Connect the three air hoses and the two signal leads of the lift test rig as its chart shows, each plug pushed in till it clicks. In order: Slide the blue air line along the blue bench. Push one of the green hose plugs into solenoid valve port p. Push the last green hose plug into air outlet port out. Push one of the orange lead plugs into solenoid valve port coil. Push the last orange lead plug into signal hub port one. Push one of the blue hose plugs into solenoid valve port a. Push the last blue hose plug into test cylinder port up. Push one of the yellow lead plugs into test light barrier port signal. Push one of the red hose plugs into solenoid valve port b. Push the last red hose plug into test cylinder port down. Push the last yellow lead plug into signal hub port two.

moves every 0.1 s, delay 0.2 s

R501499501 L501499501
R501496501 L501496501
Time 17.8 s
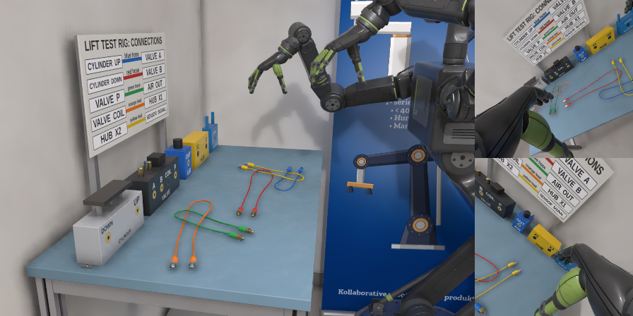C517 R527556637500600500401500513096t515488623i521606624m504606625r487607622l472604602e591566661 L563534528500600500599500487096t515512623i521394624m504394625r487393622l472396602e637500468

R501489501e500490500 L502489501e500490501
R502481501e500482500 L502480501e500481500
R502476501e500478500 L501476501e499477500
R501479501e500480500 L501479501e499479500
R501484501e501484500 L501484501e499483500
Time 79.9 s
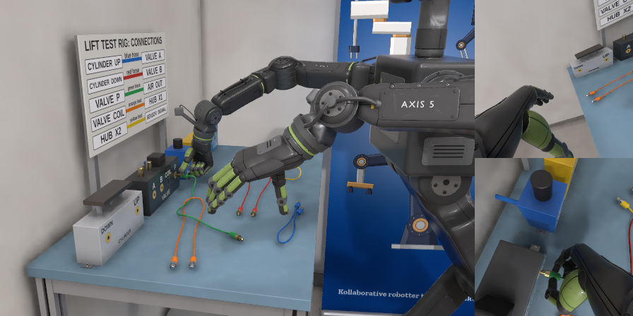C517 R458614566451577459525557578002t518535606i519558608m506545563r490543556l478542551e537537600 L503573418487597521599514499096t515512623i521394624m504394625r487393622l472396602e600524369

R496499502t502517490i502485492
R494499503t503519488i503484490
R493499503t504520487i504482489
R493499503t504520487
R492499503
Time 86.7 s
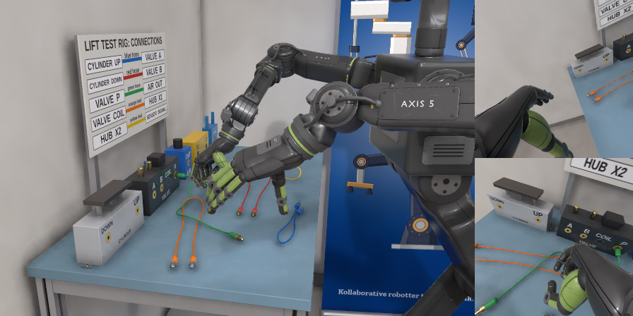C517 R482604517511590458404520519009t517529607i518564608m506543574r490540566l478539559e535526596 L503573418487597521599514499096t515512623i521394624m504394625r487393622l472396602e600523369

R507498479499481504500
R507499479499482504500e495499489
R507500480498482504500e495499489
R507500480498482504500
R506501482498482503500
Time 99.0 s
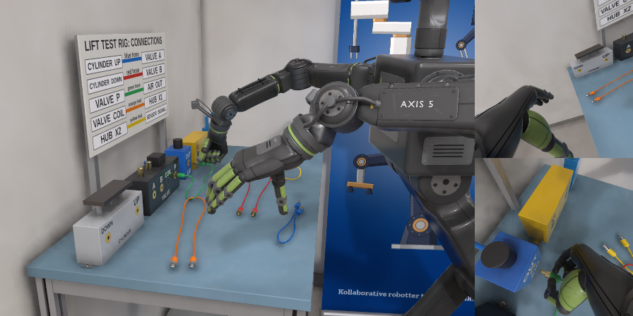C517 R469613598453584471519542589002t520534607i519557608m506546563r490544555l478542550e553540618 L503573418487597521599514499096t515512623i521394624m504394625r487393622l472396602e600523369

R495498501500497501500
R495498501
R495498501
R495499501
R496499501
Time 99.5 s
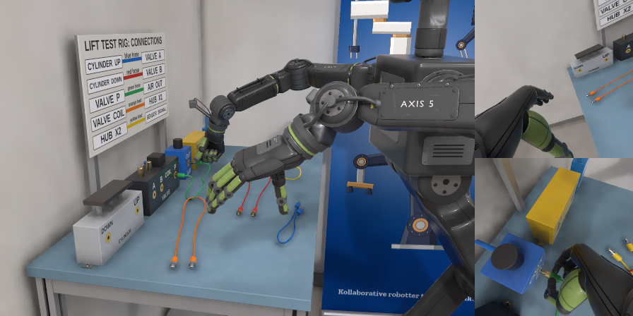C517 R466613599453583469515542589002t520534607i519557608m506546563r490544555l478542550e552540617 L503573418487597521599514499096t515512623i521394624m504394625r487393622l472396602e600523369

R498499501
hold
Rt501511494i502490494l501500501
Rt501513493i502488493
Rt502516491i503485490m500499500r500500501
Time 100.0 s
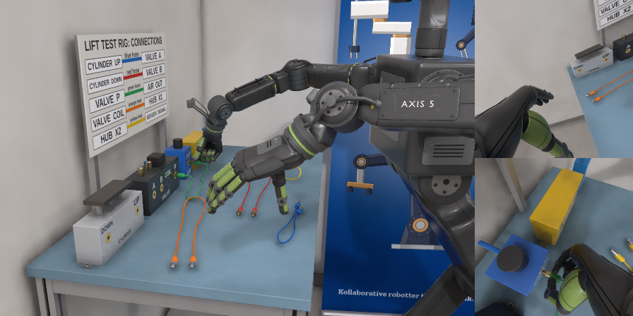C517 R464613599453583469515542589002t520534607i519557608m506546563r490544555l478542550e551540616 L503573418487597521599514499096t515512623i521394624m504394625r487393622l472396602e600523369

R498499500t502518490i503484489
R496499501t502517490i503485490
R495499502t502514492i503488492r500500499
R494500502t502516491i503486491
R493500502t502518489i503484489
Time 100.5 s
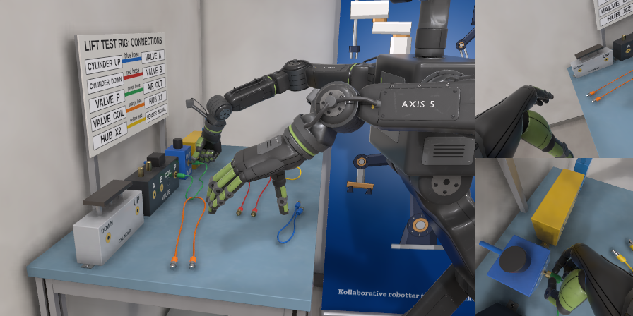C517 R463613599454583469515542589002t519534607i518558608m506545563r490544556l478542551e550540616 L503573418487597521599514499096t515512623i521394624m504394625r487393622l472396602e600524369

R492499503t503520488i504482488
R492499503t504520487i504481486
R491499503e495498495
Re496498496
R496498502
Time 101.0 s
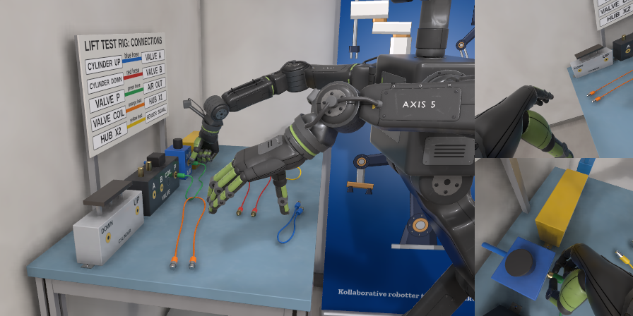C517 R461613600454583469516542589002t517535606i518558608m506545563r490543556l478542551e549541614 L503573418487597521599514499096t515512623i521394624m504394625r487393622l472396602e600524369

R499498502
R502498501
R504498500
R505498500
R505498500t504516491i503485490
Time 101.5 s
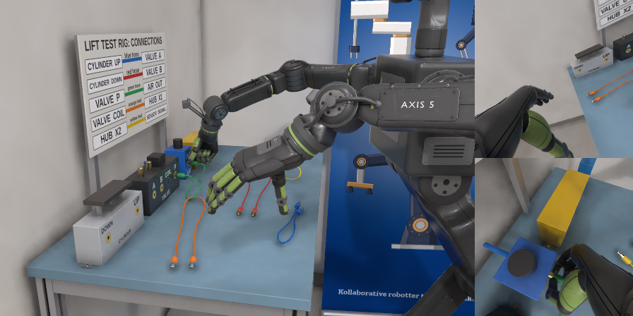C517 R461613600453583469515542589001t517535606i518558608m506545563r490543556l478542551e549540614 L503573418487597521599514499096t515512623i521394624m504394625r487393622l472396602e600524369

Rt502512494i502488493m500501499l500500499
Rt502514492i503486491
Rt502516491i503485490
Rt502513493i503487492
Rt500505498i501495498
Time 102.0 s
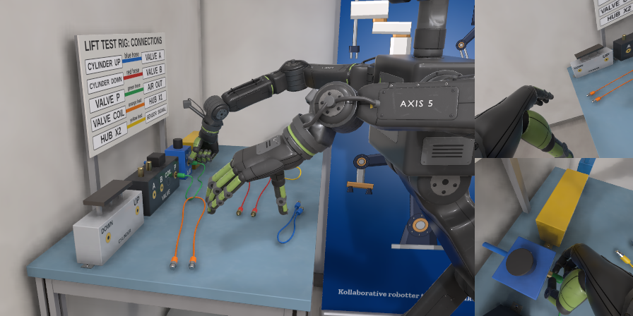C517 R461613600453583469515542589002t520535607i519557608m506546562r490543555l478542550e549540615 L503573418487597521599514499096t515512623i521394624m504394625r487393622l472396602e600523369

Rt500499500i500501500
Rt500497500i500503500
Rt499495500i499506500
Rt499492500i499508499m500499505r500497503l500499503
Rt498496500i499506499r500498506l501497504
Rm500498508r500499505l500499505
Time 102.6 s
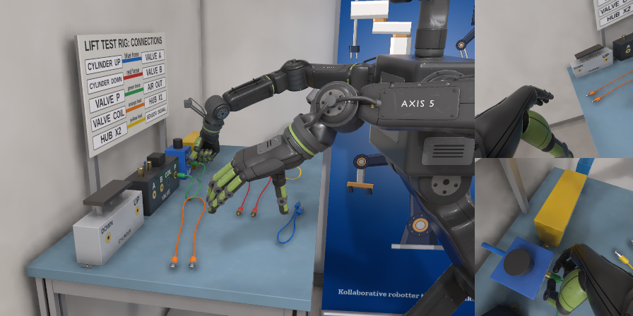C517 R462613600453583469515542589008t519531607i518562609m506546562r490543555l478542550e550540615 L503573418487597521599514499096t515512623i521394624m504394625r487393622l472396602e600523369

Rm500499508r500499507l501499503
Ri500499500
R502498501i500499500m500500504r500499504l501500502
R505492503r500500502l500500502
R510484506
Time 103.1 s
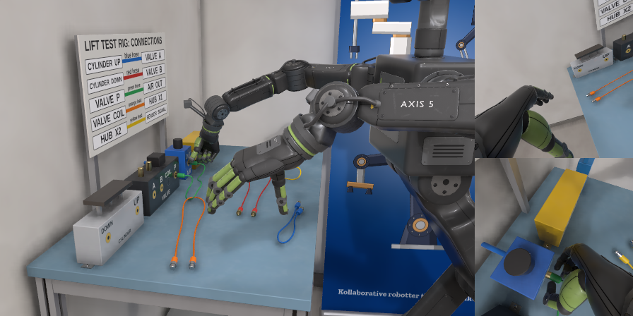C517 R462613600453583469515542589012t518528607i517566608m506544573r490540565l479540556e550540615 L503573418487597521599514499096t515512623i521394624m504394625r487393622l472396602e600523369

R515478508l500500502
R519475509501500500500
R520477507502500500500
R517482505e513489509
R510490502501500499500l501499501e506493504
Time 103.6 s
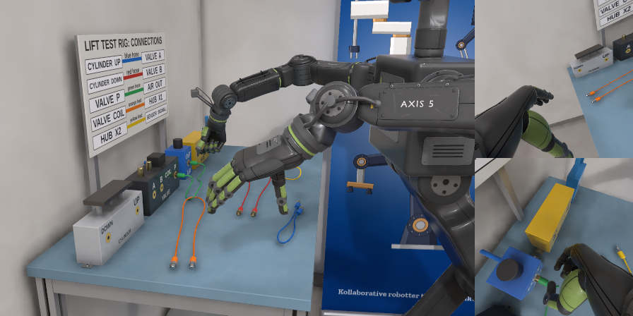C517 R469603603453583470515541590011t518528607i517565608m506543574r490540566l478540558e556537620 L503573418487597521599514499096t515512623i521394624m504394625r487393622l472396602e600523369

hold
hold
hold
hold
hold
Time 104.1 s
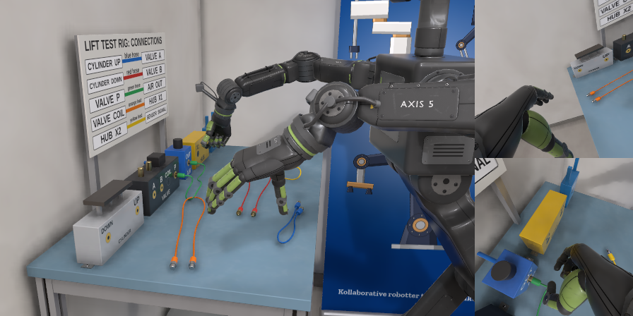C517 R472600604454584471516540590011t518528607i517565608m506543574r490540566l479539559e559534623 L503573418487597521599514499096t515512623i521394624m504394625r487393622l472396602e600523369

hold
R502499500
hold
R501499500
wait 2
R504499500500496500500t500502499i500498499
R507499500501492500500t500505498i501496498m500500498r500500498l500501498
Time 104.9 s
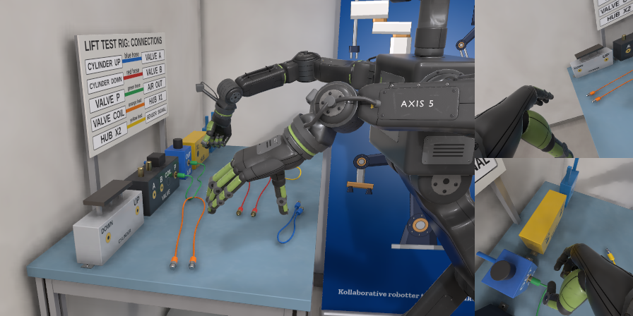C517 R472600604454584471516540590011t518528607i517565608m506543574r490540566l479539559e559534623 L503573418487597521599514499096t515512623i521394624m504394625r487393622l472396602e600523369

R511499501502488500500t500502500i500499500m499500500r500501500l500501500
R514499502502484501500t500500501m500500501r500500501l500500501
R515499502502482501500t500498501r500500501
R515499501503481500500
R515499501503481500500
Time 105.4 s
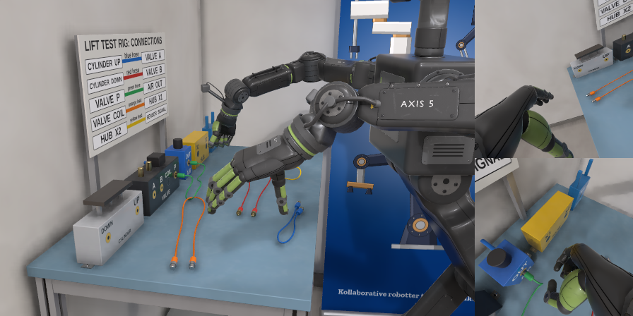C517 R477600604460585464497537593008t518530606i518564607m506543574r490540566l479539559e565535626 L503573418487597521599514499096t515512623i521394624m504394625r487393622l472396602e600523369

R515500501502481501500
R515500501502481501500
R516500501503481501500
R516499501502481502500
R515499500502481502500
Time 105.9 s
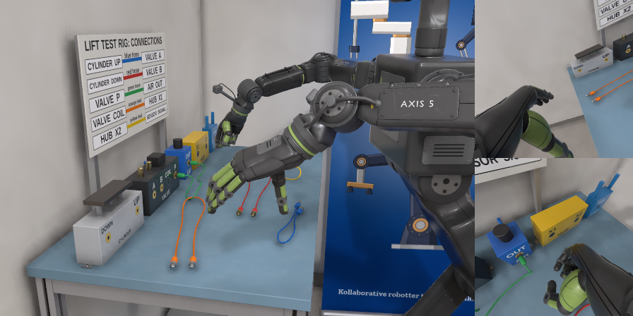C517 R485601604474586457464532587009t518529606i518564607m506543574r490540566l479539560e576536631 L503573418487597521599514499096t515512623i521394624m504394625r487393622l472396602e600523369

R515500500502481502500
R515500501502481502500
R516499501502481502500
R516499501502481502500
R515499500501481502500
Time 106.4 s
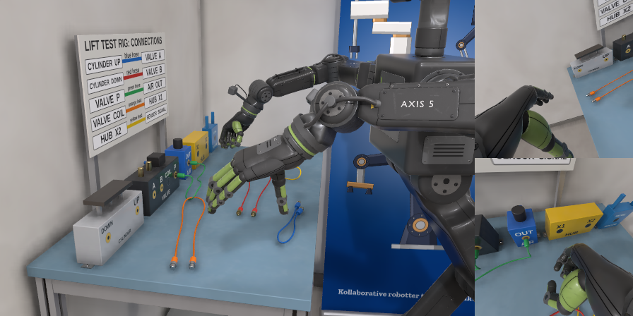C517 R494601604488588454432527568010t518529606i518564607m506543574r490540566l479539560e589537635 L503573418487597521599514499096t515512623i521394624m504394625r487393622l472396602e600524369

R515499500501481502500
R515499500501482503500
R515500500501481503500
R515500500501481502500
R515500500501481502500
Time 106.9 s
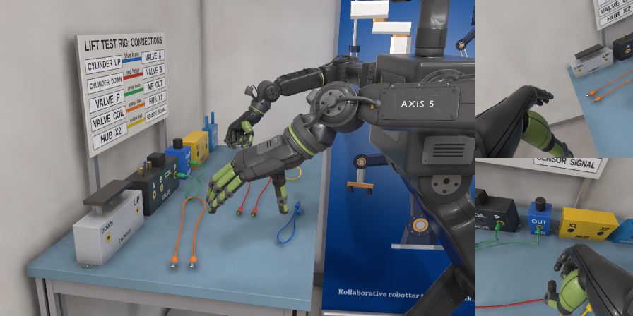C517 R502601604499588453413522544010t518529606i518564607m506543574r490540566l479539560e596538636 L503573419487597521599514499096t515512623i521394624m504394625r487393622l472396602e600524369

R515499500501481503500
R515499501500481503500
R515499500500481503500
R516500500500481503500
R515500500500481503500
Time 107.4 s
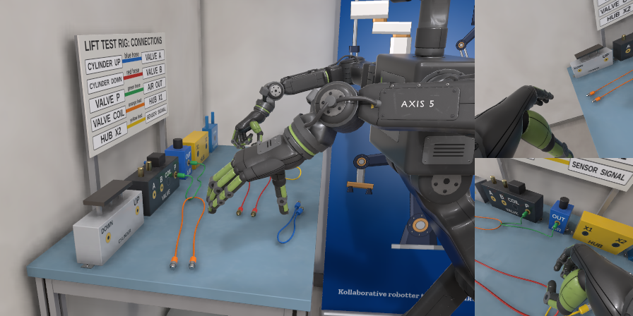C517 R511601604512589457402517508010t518529606i518564607m506543574r490540566l479539560e602538636 L503573419487597521599514499096t515512623i521394624m504394625r487393622l472396602e600524369

R515500500500481503500
R515500500500480503500
R515500500499481502500
R515500500499481502500
R515500499499481503500
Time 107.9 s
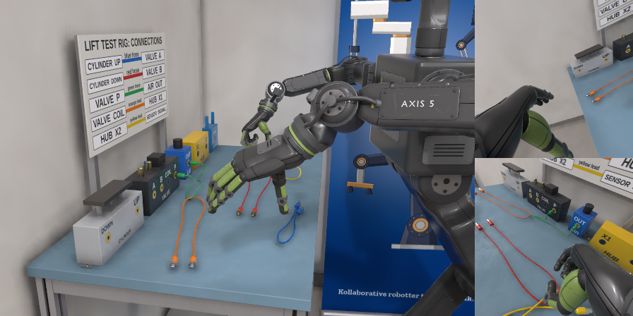C517 R518602605520590462403512477010t518529606i518564607m506543574r490540566l479539560e604539636 L503573419487597521599514499096t515512623i521394624m504394625r487393622l472396602e600524369

R515500499499481503500
R515500500499481502500
R514501499498481502500
R512503498498482502500
R511506498498483501500
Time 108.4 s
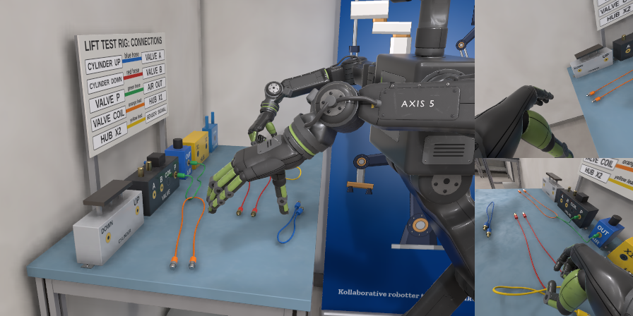C517 R527603605529591469419506442010t518529606i518564607m506543574r490540566l479539560e603539636 L503573419487597521599514499096t515512623i521394624m504394625r487393622l472396602e600523369

R510508498499484501500
R510510497499485501500
R509512497498485501500
R508513497498485501500
R508513497498487501500
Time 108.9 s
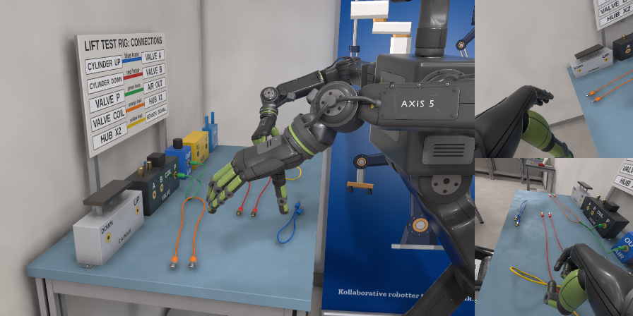C517 R532607604535591476437503422010t518529606i518564607m506543574r490540566l479539560e599539636 L503573419487597521599514499096t515512623i521394624m504394625r487393622l472396602e600523369

R507512497499489501500e488499499 Le500500501
R505510497499491501500
R502504498
R502501499500498500500
R501499500
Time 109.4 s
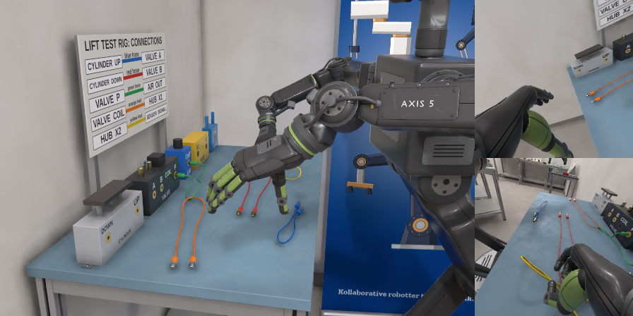C517 R535613603538591481455499411010t518529606i518564607m506543574r490540566l479539560e592539635 L503573419487597521599514499096t515512623i521394624m504394625r487393622l472396602e600523369

hold
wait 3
R500499499
hold
hold
hold
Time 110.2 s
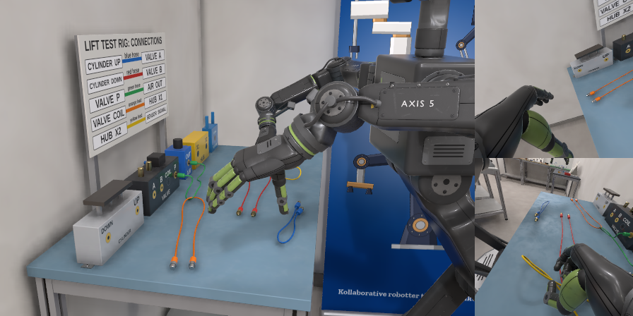C517 R535614602538591481456500410010t518529606i518564607m506543574r490540566l479539560e592539635 L503573419487597521599514499096t515512623i521394624m504394625r487393622l472396602e600523369

R503504498
R506508496
R508512495
R508513494
R508512494
R507509495
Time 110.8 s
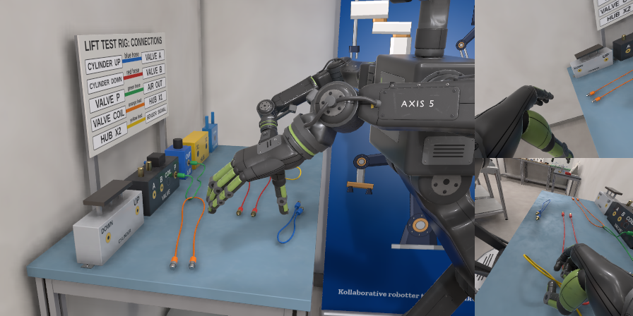C517 R538618601538591481456500410010t518529606i518564607m506543574r490540566l479539560e592540635 L503573419487597521599514499096t515512623i521394624m504394625r487393622l472396602e600523369

R504505497
hold
hold
hold
R501500500t500505500i501495500
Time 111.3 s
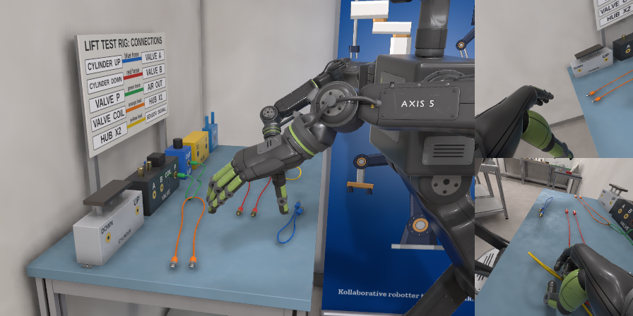C517 R539621599538591481456500410010t518529606i518564607m506543574r490540566l479539560e592540635 L503573419487597521599514499096t515512623i521394624m504394625r487393622l472396602e600523369

hold
hold
Rt500502500i500495500
hold
Rt500497500i500495500
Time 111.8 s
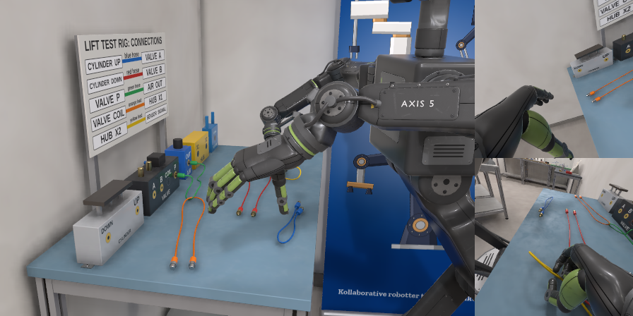C517 R540622599538591481456500410003t518534607i519560608m506543574r490540566l479539560e592540635 L503573419487597521599514499096t515512623i521394624m504394625r487393622l472396602e600523369

Ri501495500
Ri501495500
Rt500501499i500499499
Rt500505498i500498498m500500498r500500498l500500498
Rt500505500i500499500m499500500r499500500l500500499
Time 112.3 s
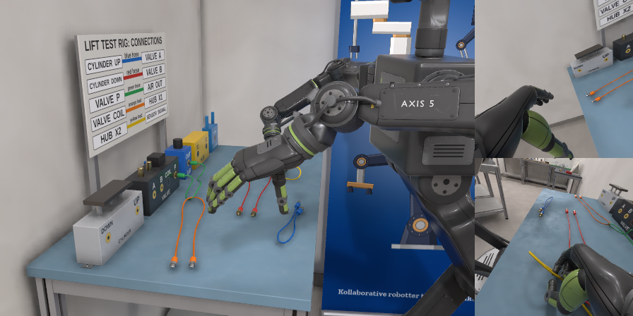C517 R540622599538591481456500410001t518532607i519553608m507543574r490540566l479539560e592540635 L503573419487597521599514499096t515512623i521394624m504394625r487393622l472396602e600523369

Rt500504501r500500501
Rt500504501i500497500m500500501r500500501l500500501
Rt500504500i501496499
Rt500505500
Rt500505500
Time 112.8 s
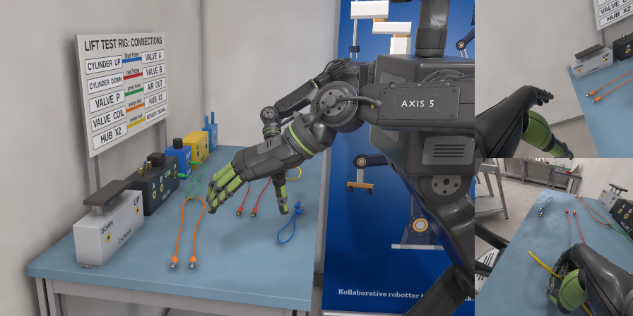C517 R540622599538591481456500410000t518537607i519551608m506543574r490540566l479539559e592540635 L503573419487597521599514499096t515512623i521394624m504394625r487393622l472396602e600523369

Rt500501499i500499499
Rt500503497i500496497m500500499r500500499l501500499
R499495500t501506496i501494496m500500497r500500497l501500497
R497489500t501507496i501493496
R494483501m500500497r500500497l501500497
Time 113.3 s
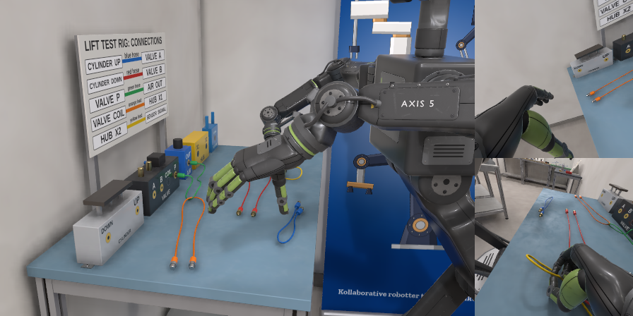C517 R540622599538591481456500410000t518539607i520550607m506543574r490540566l479539559e592540635 L503573419487597521599514499096t515512623i521394624m504394625r487393622l472396602e600523369

R491477503501500501500m500500497r500500497l501500498
R488473505501500502500m500500497l501500498
R484469506501500503500m500500497r500500497l500500498
R483468506502500503500m500500497r500500497l500500498
R484467506502500504500m500500497l500500498
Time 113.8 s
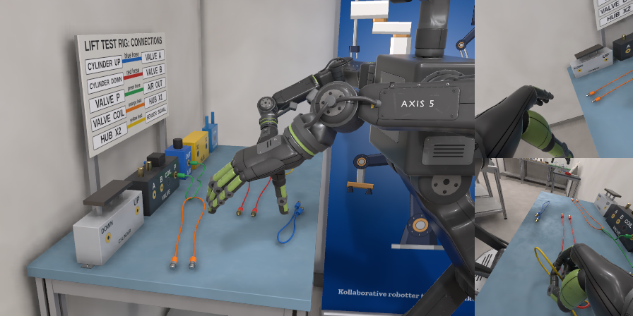C517 R535612600536591482456500410000t517540606i521549607m506543569r490540562l479539555e593539636 L503573419487597521599514499096t515512623i521394624m504394625r487393622l472396602e600523369

R487468505502500504500m500500497r500501497l500501498
R490470504502500504500m500500497
R492471502502500503500m500501498l500501499
R494473501502500503500m500501498r499501499l500501499
R497474499502500503500m500501499l500501499
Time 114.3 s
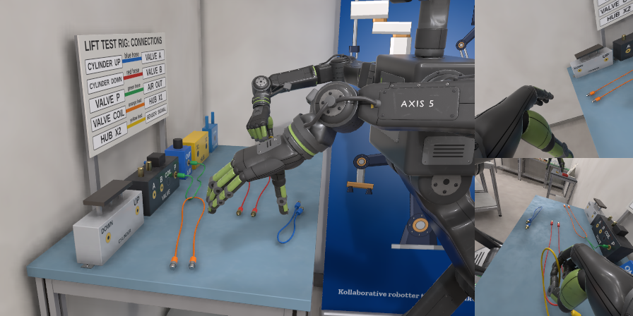C517 R526594604529595485456500410000t517540606i521549607m506544564r490541557l479540552e593537636 L503573419487597521599514499096t515512623i521394624m504394625r487393622l472396602e600523369

R500474498501500503500r500501499l500501499
R505476495501500503500r500502499
R512481491
R519487487
R523492486500500501500
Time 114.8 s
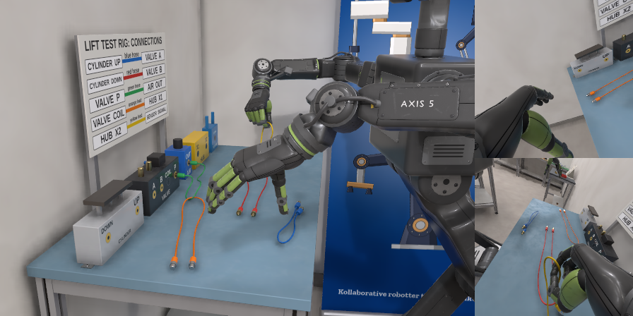C517 R525582603524596488455500410000t517540606i521549607m506545563r490542556l478541551e596537636 L503573419487597521599514499096t515512623i521394624m504394625r487393622l472396602e600523369

R525495485
R525496484
R523497485e518508499
R519498489e515508498
R513498493e510507498
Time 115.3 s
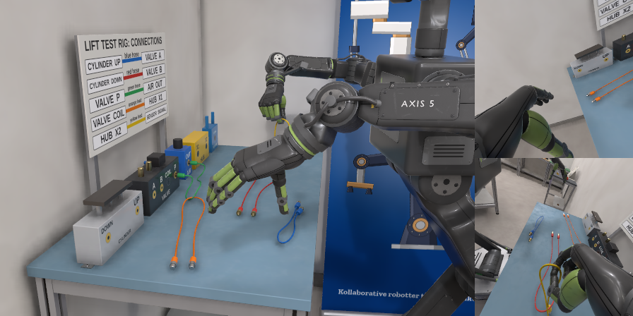C517 R538578595523597488455500410000t517540606i521549607m506545563r490543556l478542551e609540636 L503573419487597521599514499096t515512623i521394624m504394625r487393622l472396602e600524369

R506498496e504500500
Re501498500
hold
hold
R500499500
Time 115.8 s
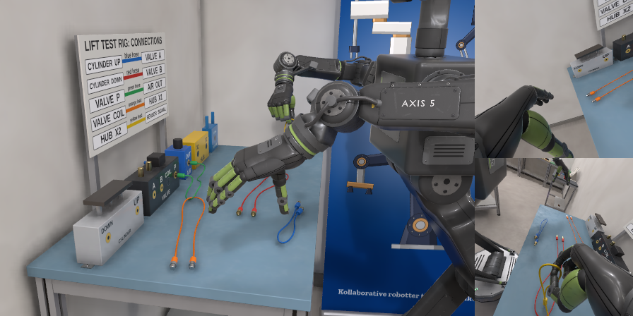C517 R543578592523597488455500411000t517540606i521549607m506545563r490543556l478542551e612541636 L503573418487597521599514499096t515512623i521394624m504394625r487393622l472396602e600523369

hold
hold
hold
hold
hold
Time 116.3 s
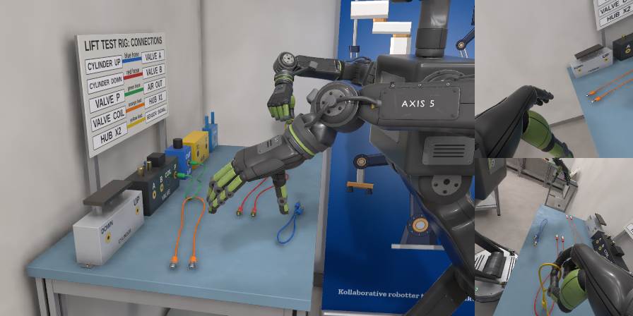C517 R542578592523597488455500410000t517540606i521549607m506545563r490543556l478542551e611541636 L503573419487597521599514499096t515512623i521394624m504394625r487393622l472396602e600523369

hold
hold
hold
hold
hold
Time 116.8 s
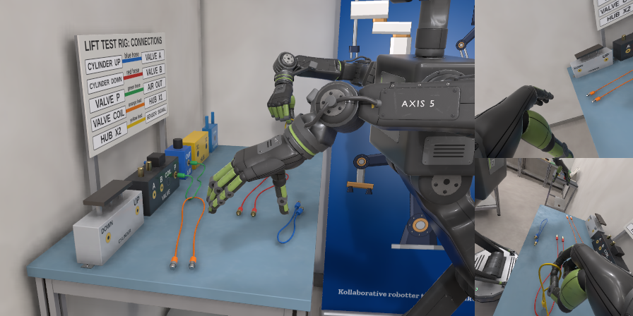C517 R542578592523597488455500410000t517540606i521549607m506545563r490543556l478542551e611541636 L503573419487597521599514499096t515512623i521394624m504394625r487393622l472396602e600523369

hold
hold
R500494505
R499489510500501500500
R498485515500503500500
R497482519500504500500
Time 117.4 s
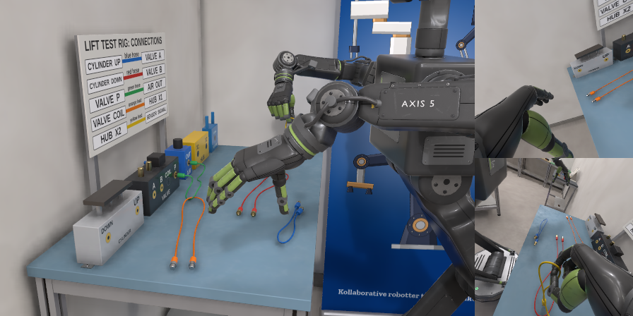C517 R542576594523597488455500411000t517540606i521549607m506545563r490543556l478542551e611541636 L503573418487597521599514499096t515512623i521394624m504394625r487393622l472396602e600523369

R495483525500506500500
R494487531500508499500
R492493537500510499500
R490497541500512500500
R490499542501513500500
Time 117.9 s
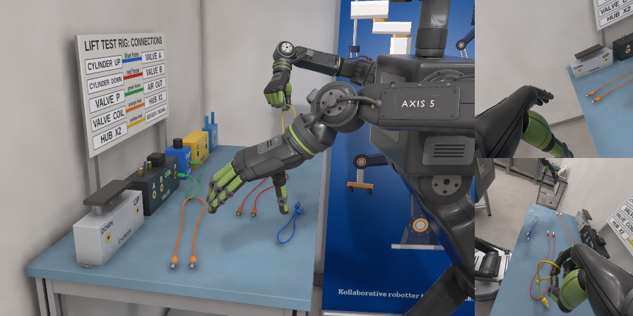C517 R540569607522596485446499416000t517540606i521549607m506545563r490543556l478542551e612541636 L503573418487597521599514499096t515512623i521394624m504394625r487393622l472396602e600523369

R491500542501513500500
R490500541501512500500
R489500541501512500500
R488502539501510500500
R486505538500507500500
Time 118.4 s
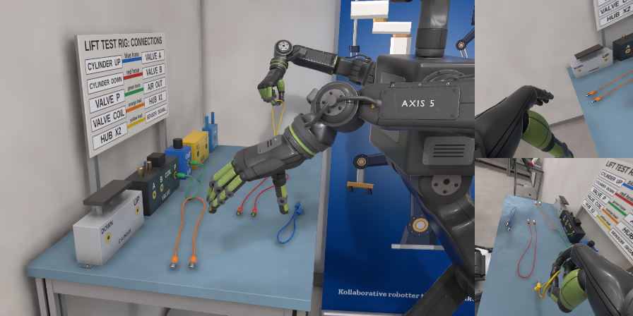C517 R534569631518596480426500433000t517540606i521549607m506545563r490543556l478542551e609539636 L503573419487597521599514499096t515512623i521394624m504394625r487393622l472396602e600523369

R485508534500504500500
R485510530501502500500
R490514525
R499517519500499499500
R513518505498498498500
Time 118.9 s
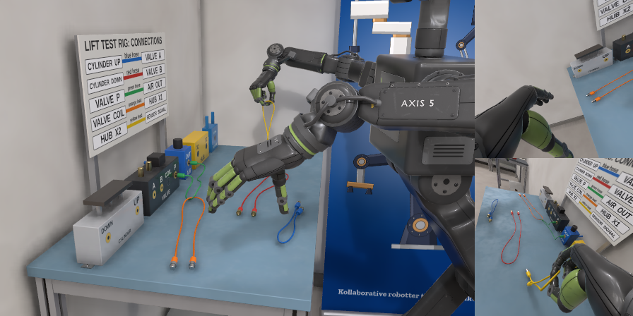C517 R527573648516596478421500439000t517540606i521549607m506545563r490543556l478542551e599536636 L503573419487597520599514499096t515512623i521394624m504394625r487393622l472396602e600523369

R525516491498498498500
R532516484498497498500
R532516482497497498500e532510500 Le499500500
R529519481497495498500
R526522481497492498500
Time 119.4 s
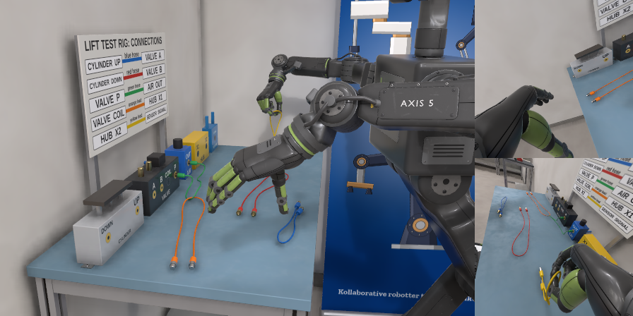C517 R537583647521595476424500435000t517540606i521549607m506545563r490543556l478542551e603538636 L503573419487597520599514499096t515512623i521394624m504394625r487393622l472396602e600523369

R525526482497490497500
R523527482497489497500
R523528482498488497500
R522528483498488498500
R522528484498488498500
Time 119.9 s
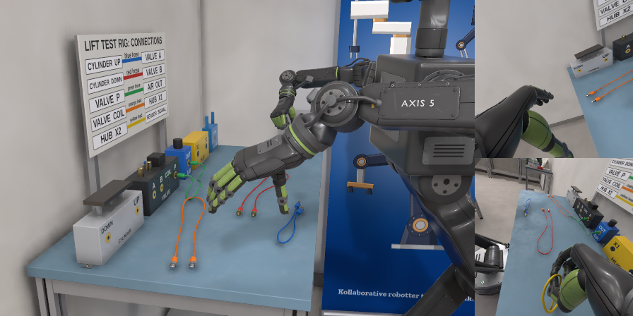C517 R552598636530592476437500422000t517540606i521549607m506545563r490543556l478542551e614541635 L503573419487597521599514499096t515512623i521394624m504394625r487393622l472396602e600523369

R520528486498490498500
R515527488499494498500
R511524491500497499500
R508523494
R507523496
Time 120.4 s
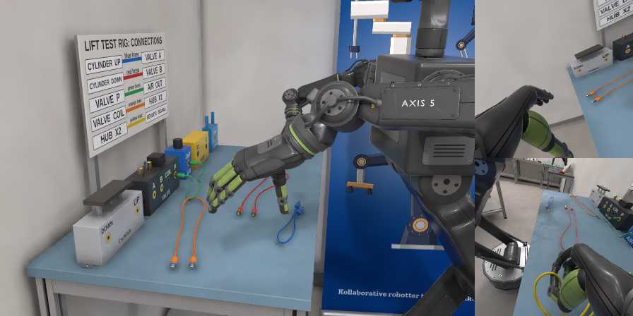C517 R561612630537591478449500414000t517540606i521549607m506545563r490543556l478542551e615541635 L503573419487597521599514499096t515512623i521394624m504394625r487393622l472396602e600523369

R506520497
R504515497
R502508498
hold
hold
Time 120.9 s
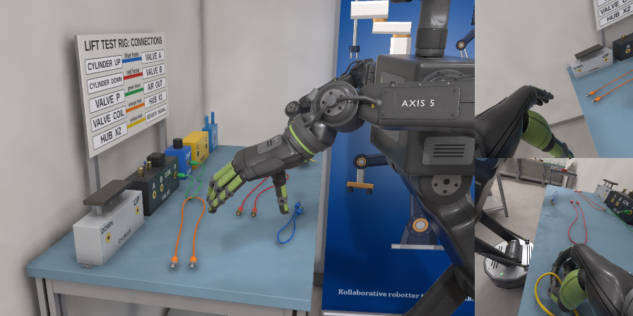C517 R564622628537590479450500414000t517540606i521549607m506545563r490543556l478542551e612541636 L503573419487597521599514499096t515512623i521394624m504394625r487393622l472396602e600523369

hold
hold
R500499499
hold
hold
R500499499
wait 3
